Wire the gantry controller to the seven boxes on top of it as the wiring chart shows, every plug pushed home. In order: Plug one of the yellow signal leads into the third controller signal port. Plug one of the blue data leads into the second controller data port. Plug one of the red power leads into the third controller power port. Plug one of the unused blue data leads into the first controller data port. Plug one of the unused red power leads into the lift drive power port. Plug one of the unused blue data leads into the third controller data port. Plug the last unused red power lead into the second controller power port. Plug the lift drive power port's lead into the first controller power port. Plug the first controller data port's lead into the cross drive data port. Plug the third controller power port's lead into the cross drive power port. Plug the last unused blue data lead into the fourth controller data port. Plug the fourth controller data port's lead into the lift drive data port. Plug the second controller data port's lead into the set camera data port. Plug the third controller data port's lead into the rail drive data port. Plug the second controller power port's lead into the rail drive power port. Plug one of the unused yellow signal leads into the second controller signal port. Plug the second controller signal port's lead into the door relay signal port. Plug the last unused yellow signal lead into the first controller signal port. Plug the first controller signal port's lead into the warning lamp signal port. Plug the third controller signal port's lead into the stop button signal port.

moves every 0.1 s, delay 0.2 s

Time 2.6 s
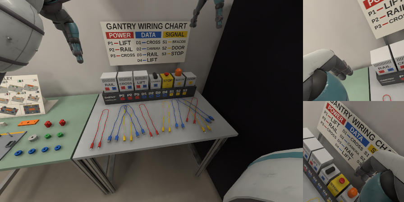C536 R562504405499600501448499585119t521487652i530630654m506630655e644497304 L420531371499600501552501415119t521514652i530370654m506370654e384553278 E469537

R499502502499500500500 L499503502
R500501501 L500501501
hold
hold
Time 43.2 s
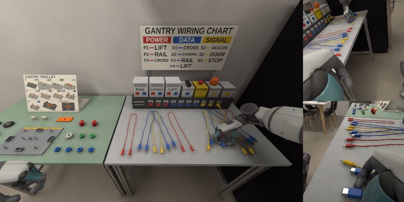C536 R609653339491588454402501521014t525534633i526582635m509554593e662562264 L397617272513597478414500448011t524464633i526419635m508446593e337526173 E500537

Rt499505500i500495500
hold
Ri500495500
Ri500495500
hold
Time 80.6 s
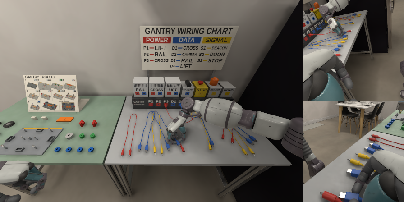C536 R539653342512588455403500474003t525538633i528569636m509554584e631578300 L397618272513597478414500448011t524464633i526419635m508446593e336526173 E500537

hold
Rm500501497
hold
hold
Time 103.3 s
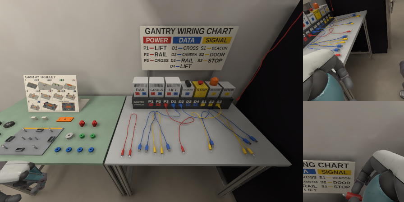C536 R641473396454588512525500597000t525542633i528569635m509556578e644499279 L397618272513597478414500449011t524464633i526419635m508446593e336526174 E500537

hold
hold
hold
hold
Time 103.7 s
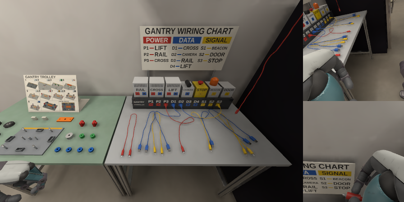C536 R641471396454588512526500597000t525542633i528569635m509556578e643498280 L397618272513597478414500449011t524464633i526419635m508446593e336526174 E500537

hold
hold
hold
hold
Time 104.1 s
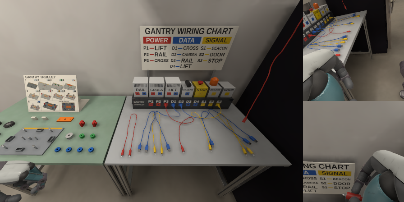C536 R641471396454588512526500597000t525542633i528569635m509556578e643498280 L397618272513597478414500449011t524464633i526419635m508446593e336526174 E500537

hold
hold
hold
hold
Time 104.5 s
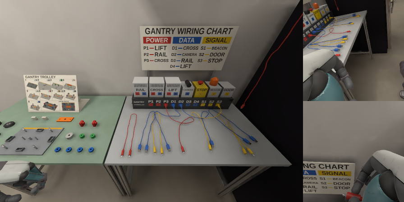C536 R641471396454588512526500597000t525542633i528569635m509556578e643498280 L397618272513597478414500449011t524464633i526419635m508446593e336526174 E500537

hold
hold
hold
hold
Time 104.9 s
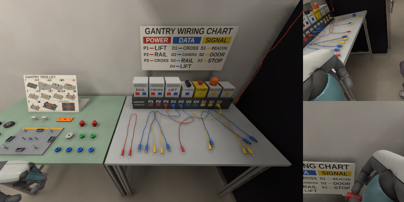C536 R641471396454588512526500597000t525542633i528569635m509556578e643498280 L397618272513597478414500449011t524464633i526419635m508446593e336526174 E500537

hold
hold
hold
hold
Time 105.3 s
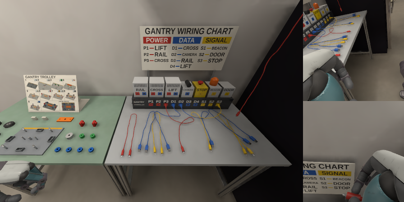C536 R641471396454588512526500597000t525542633i528569635m509556578e643498280 L397618272513597478414500449011t524464633i526419635m508446593e336526174 E500537

hold
hold
hold
hold
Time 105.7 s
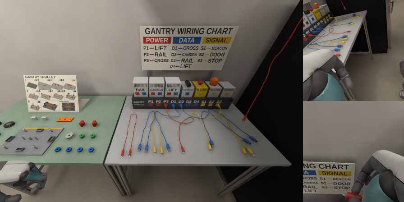C536 R641471396454588512526500597000t525542633i528569635m509556578e643498280 L397618272513597478414500449011t524464633i526419635m508446593e336526174 E500537

hold
hold
hold
hold
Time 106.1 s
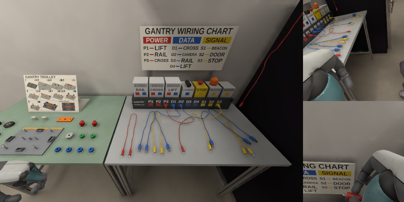C536 R641471396454588512526500597000t525542633i528569635m509556578e643498280 L397618272513597478414500449011t524464633i526419635m508446593e336526174 E500537

hold
R496500497500501500500
R491500493500502500500
R485499486500503500500
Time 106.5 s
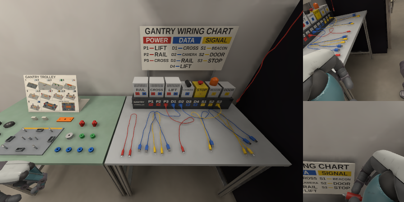C536 R641471396454588512526500597000t525542633i528569635m509556578e643498279 L397618272513597478414500449011t524464633i526419635m508446593e336526174 E500537

R479499480500504500500t502508497i501491495
R476498476500505500500t502510496i501489494
R475498476500505500500t502512495i502488493
R476498476500505500500t503514494i503486492
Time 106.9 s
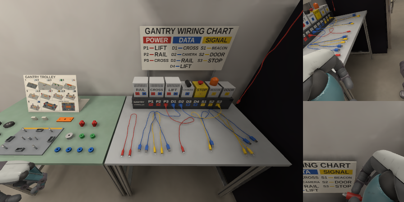C536 R634471390455588515531500595000t525542633i527569635m509556579e650503272 L397618272513597478414500449011t524464633i526419635m508446593e336526174 E500537

R477499477499504500500t503516492i504485490e510504483
R477499479499504501500t503517491i504483489e508502485
R476498480499505501500
R475499479499505500500
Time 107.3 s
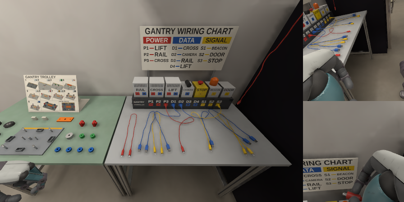C536 R625470381457588518537499593000t526543633i527569636m509556579e654505267 L397618272513597478414500449011t524464633i526419635m508446593e336526174 E500537

R475500479500505500500
R475501479500504500500
R476502479499504500500
R476503480499504500500
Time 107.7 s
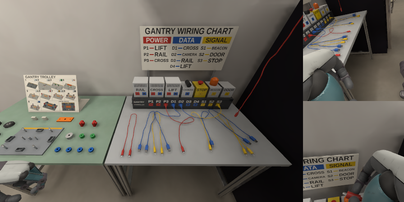C536 R614470371458588522545499589000t526543633i527569636m509556579e657506261 L397618272513597478414500449011t524464633i526419635m508446593e336526174 E500537

R476505482499504500500e502498493
R478510484499504500500
R482515486500503501500t502515493i504484490
R489521493500502501500t501513494i503486491
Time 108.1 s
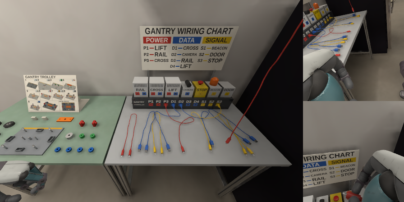C536 R604472363460588524551500586000t526543633i527569636m509556579e658506258 L397618272513597478414500449011t524464633i526419635m508446593e336526173 E500537

R495525500499501500500t501514493
R495526505499501500500
R492526508499502500500t501509496i501489494m500500499
R489525508500503500500t501507497i500492495e502505499
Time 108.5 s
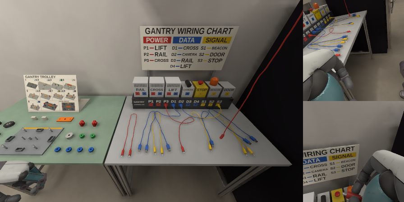C536 R599481360461588526554500584000t525543633i528569636m509556579e661511257 L397618272513597478414500449011t524464633i526419635m508446593e336526174 E500537

R487525508500503500500
R486526508500503500500
R485528509500504500500m500500501
R485527510500505500500
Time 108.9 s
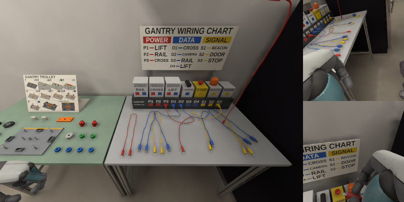C536 R595492364462588527558500582000t525542633i527569636m509556578e661513257 L397618272513597478414500449011t524464633i526419635m508446593e336526174 E500537

R485528511500505500500
R484528511500505500500e498501506
R484529511500505500500
R487523508500504500500
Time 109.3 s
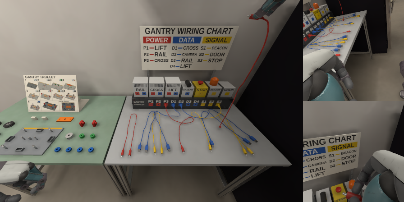C536 R588504368464588530563500578000t525542633i527569636m509556579e661515260 L397618272513597478414500449011t524464633i526419635m508446593e336526174 E500537

R493519506500503500500
R497510503
hold
hold
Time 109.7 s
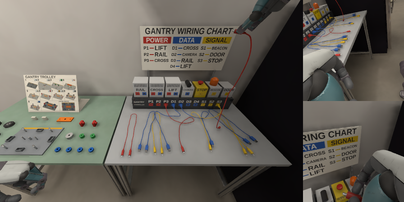C536 R584513372465588532567500574000t525542633i527569636m509556579e660516262 L397618272513597478414500449011t524464633i526419635m508446593e336526174 E500537

hold
hold
hold
hold
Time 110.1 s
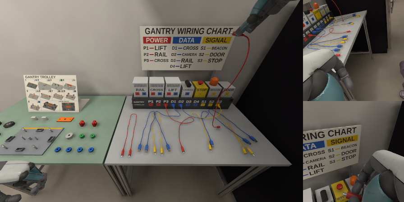C536 R584513372465588532567500574000t525542633i527569636m509556579e660516262 L397618272513597478414500449011t524464633i526419635m508446593e336526174 E500537

hold
hold
hold
hold
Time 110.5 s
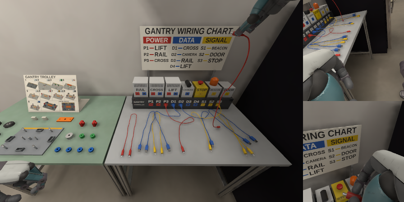C536 R584513372465588532567500574000t525542633i527569636m509556579e660516262 L397618272513597478414500449011t524464633i526419635m508446593e336526174 E500537

hold
hold
hold
hold
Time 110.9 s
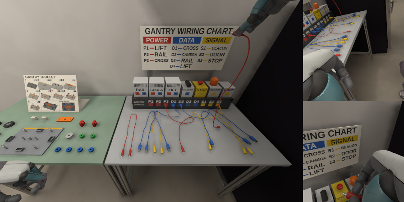C536 R584513372465588532567500574000t525542633i527569636m509556579e660516262 L397618272513597478414500449011t524464633i526419635m508446593e336526174 E500537

hold
hold
hold
hold
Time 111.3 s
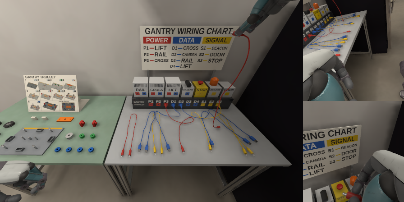C536 R584513372465588532567500574000t525542633i527569636m509556579e660516262 L397618272513597478414500449011t524464633i526419635m508446593e336526174 E500537

hold
hold
hold
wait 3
R498506503500502500500
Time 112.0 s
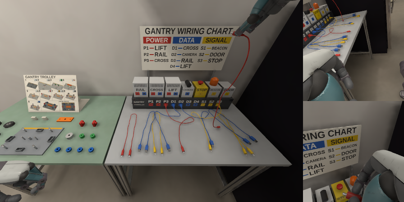C536 R584513372465588532567500574000t525542633i527569636m509556579e660516262 L397618272513597478414500449011t524464633i526419635m508446593e336526174 E500537

R496513508499505500500
R491526515498509499500
R485535521498512498500e487496524
R479540524498514498500t500508497i502491495e482493530
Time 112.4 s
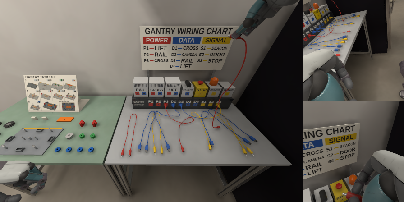C536 R583517374467588533571500571000t525542633i527569636m509556579e659516264 L397618272513597478414500449011t524464633i526419635m508446593e336526174 E500537

R474538524498514498500
R467538521499514498500t500510496i502489494
R461540519499513498500t501512495i502487492
R456541517498512499500t502514494i503486491e465496544
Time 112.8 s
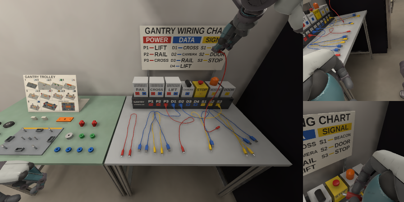C536 R572535384477590536585500553000t525542633i527569636m509556579e649514280 L397617272513597478414500449011t524464633i526419635m508446593e336526173 E500537

R453540515498511499500t502515493i504484490e460497545
R452542511498511499500t502517491i504483488e457502545
R454547507498512499500e457508543
R461550497499512499500e463512535
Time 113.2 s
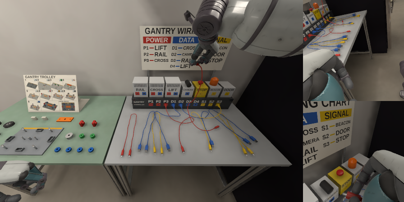C536 R553552390484591537592501538000t525542633i527569636m509556579e633514299 L397618272513597478414500449011t524464633i526419635m508446593e336526174 E500537

R470554488498511499500e471518528
R480555482498511499500e480522521
R487557482498510499500t501513494i503486491m500500499e483525518
R490558489498510500500t501509496i503489493e484526516
